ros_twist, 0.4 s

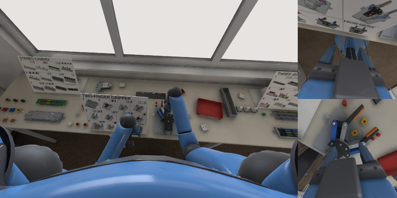R 479 -133 100, 0 0 -100, 79 -62 0, 70. L 305 107 101, 0 0 -100, -5 -100 0, 72. Base. Camera 98 2 886, 51 1 -86, 2 -100 0

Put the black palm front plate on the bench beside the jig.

right_twist: {linear: {x: -0.108, y: 0.006, z: -0.003}, angular: {x: 0.00, y: 0.00, z: -1.58}}
right_gripper: {position: 0.070}
left_twist: {linear: {x: 0.000, y: 0.000, z: 0.000}, angular: {x: 0.00, y: 0.00, z: 0.00}}
left_gripper: {position: 0.072}
cmd_vel: {linear: {x: 0.000, y: 0.000}, angular: {z: 0.000}}
